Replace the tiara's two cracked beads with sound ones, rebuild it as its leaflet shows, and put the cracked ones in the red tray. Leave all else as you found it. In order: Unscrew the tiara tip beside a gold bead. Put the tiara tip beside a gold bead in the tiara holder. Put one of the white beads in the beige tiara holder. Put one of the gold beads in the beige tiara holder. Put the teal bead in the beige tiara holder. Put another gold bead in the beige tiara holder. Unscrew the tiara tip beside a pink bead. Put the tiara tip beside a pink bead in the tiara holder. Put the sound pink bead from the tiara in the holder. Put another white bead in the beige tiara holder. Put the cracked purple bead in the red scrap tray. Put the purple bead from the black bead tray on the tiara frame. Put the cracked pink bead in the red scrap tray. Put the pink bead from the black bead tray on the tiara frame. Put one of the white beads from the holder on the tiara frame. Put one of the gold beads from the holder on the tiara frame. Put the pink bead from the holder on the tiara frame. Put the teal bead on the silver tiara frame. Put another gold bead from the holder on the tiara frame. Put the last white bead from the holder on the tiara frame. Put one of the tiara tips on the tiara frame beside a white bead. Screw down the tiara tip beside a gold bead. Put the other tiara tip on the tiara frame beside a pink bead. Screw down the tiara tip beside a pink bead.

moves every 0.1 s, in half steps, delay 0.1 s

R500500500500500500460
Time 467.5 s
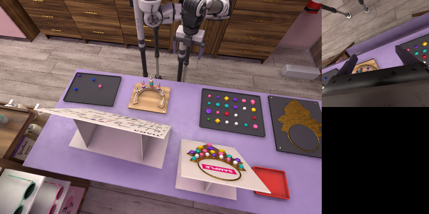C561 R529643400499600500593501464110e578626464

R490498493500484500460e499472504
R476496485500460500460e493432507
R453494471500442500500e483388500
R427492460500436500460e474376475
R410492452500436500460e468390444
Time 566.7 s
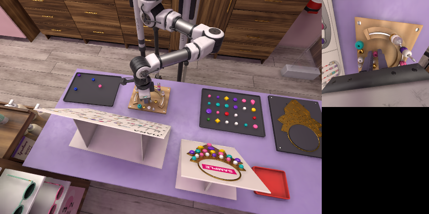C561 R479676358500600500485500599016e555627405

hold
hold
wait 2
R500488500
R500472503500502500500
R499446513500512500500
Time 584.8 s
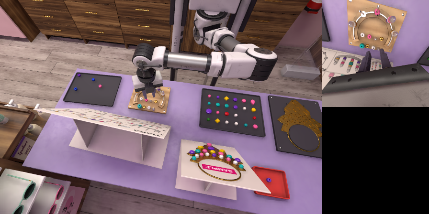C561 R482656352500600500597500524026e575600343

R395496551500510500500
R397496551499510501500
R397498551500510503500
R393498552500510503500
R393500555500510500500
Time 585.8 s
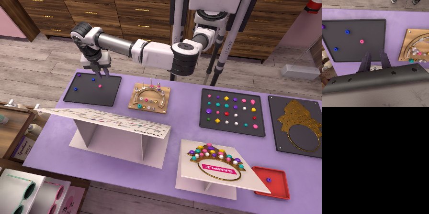C561 R428654379500600500600500506026e516600349

R392500554499508501500
R389498554499510501500
R390504552501510501500
R395514551501510501500
R402538546499510501500
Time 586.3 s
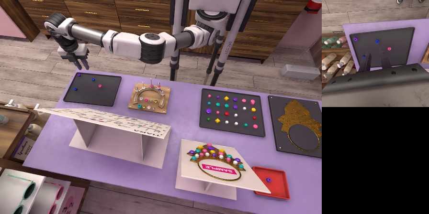C561 R401654393500600500600500498026e490604367

R414560542499510501500
R441576529499510501500
R466576515500510503500
R487558502500510503500
R496534499499508501500
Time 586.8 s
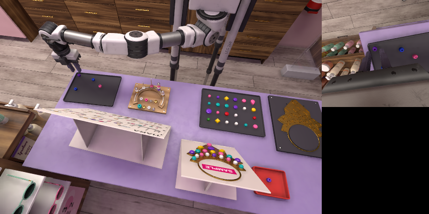C561 R385670401500600500599500489026e474615386

R500514497
R500506500500502500500
hold
R500500500
hold
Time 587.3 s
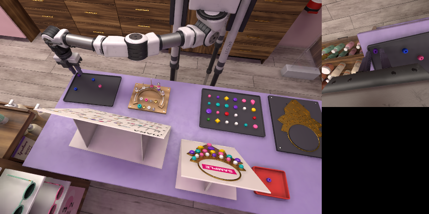C561 R385673401500600500599500486026e473617385

hold
R503506497
R506514497
R506516497
R503512500
hold
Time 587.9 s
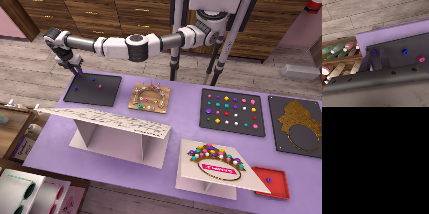C561 R386675400500600500599500486026e474618384

hold
hold
R501502499
R501504499
R501508499
R500508500500500500483
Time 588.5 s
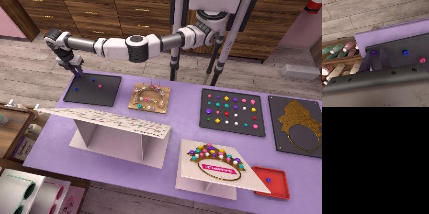C561 R386676400500600500599500486026e474618383

R500506500
R500504500
hold
hold
hold
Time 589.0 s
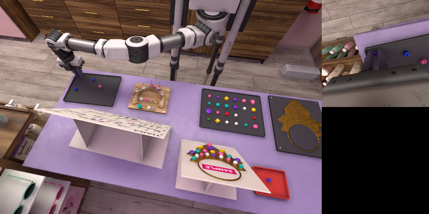C561 R386678400500600500599500486015e474619383

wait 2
R500484500
R503466497500498500500
R518440496500484500500
R538426492500468500500
R563426484500458500500
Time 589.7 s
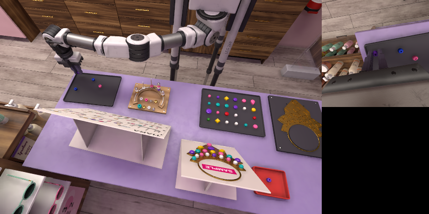C561 R388669400500600499600500493015e475616382

R586444475500456500500
R600462466501456499500
R606472466501458499500e590456423
R609478466501458499500e595456431
R613482468501458499500e597476432
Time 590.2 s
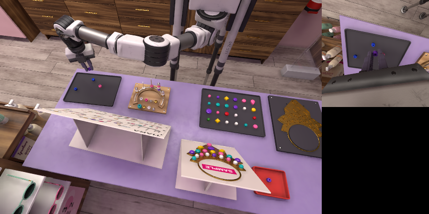C561 R411657393499600499595501531015e493603363

R616484468501456499500e598496434
R616486468501456499500
R614486469501456499500
R613484468501458499500e601504456
R610482468501458499500e603510461
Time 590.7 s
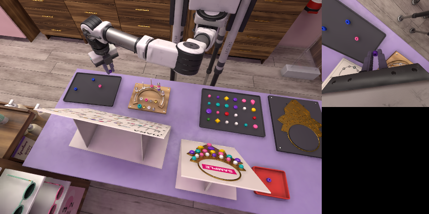C561 R440653385499600499577502564015e520598348

R609484466501456499500e607502470
R610488468500456497500
R610496470500456497500
R594508475501458499500
R573518479501458499500
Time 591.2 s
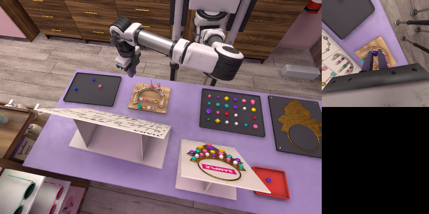C561 R468650377500600499547501588015e548597342

R544522487501458499500e545526491
R521520493501460499500e520534488
R506514497500474500500e504522493
hold
R501500501500498500500
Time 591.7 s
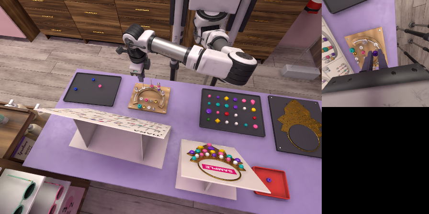C561 R476655374500600499519501598015e559601340

hold
R500500500
hold
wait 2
R500508500
R500518500
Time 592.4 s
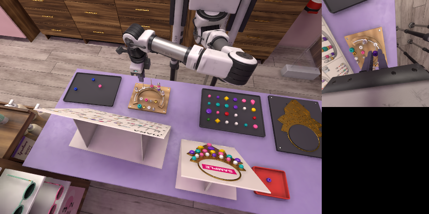C561 R476655375500600500519500598015e559601340

R500522500
R500520500
R500516500
R501518501
R503524500
